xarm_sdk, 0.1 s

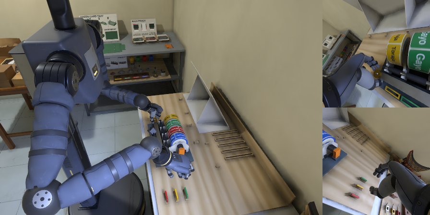R 445 -318 187, 0 0 -100, 99 13 0, 36, tips 15 21 124, 23 72 125, 6 73 125, -10 40 66, -22 39 60. L 365 134 77, 0 0 -100, -54 -84 0, 33, tips 15 -23 124, 24 -71 126, 6 -71 125, -10 -41 66, -21 -39 59. Base. Camera 358 -786 891, 4 78 -62, 100 -5 -1
right.set_servo_cartesian([445.4, -318.0, 187.2, 179.9, 0.0, 97.5])
right.set_gripper_position(321)
right.move_thumb(14.8, 20.9, 123.9)
right.move_index(23.4, 71.8, 125.1)
right.move_middle(6.0, 72.5, 125.2)
right.move_ring(-9.9, 39.8, 66.4)
right.move_little(-21.6, 38.6, 60.0)
left.set_servo_cartesian([364.9, 134.3, 76.9, 180.0, 0.2, -32.4])
left.set_gripper_position(297)
left.move_thumb(15.0, -22.8, 124.3)
left.move_index(23.9, -71.2, 125.5)
left.move_middle(6.3, -71.3, 125.4)
left.move_ring(-10.1, -40.6, 65.7)
left.move_little(-21.0, -39.2, 59.4)
base.move(0.0, 0.0, 0.0)

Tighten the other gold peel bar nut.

right.set_servo_cartesian([445.5, -317.8, 187.3, 179.9, 0.0, 97.5])
right.set_gripper_position(320)
right.move_thumb(15.1, 20.7, 123.9)
right.move_middle(6.7, 73.1, 124.8)
right.move_ring(-10.0, 39.9, 66.4)
right.move_little(-21.5, 38.6, 60.0)
left.set_gripper_position(230)
left.move_thumb(15.0, -26.8, 124.3)
left.move_index(23.9, -65.2, 125.5)
left.move_middle(6.3, -66.3, 125.4)
left.move_ring(-10.2, -40.6, 65.2)
left.move_little(-20.8, -39.1, 58.8)
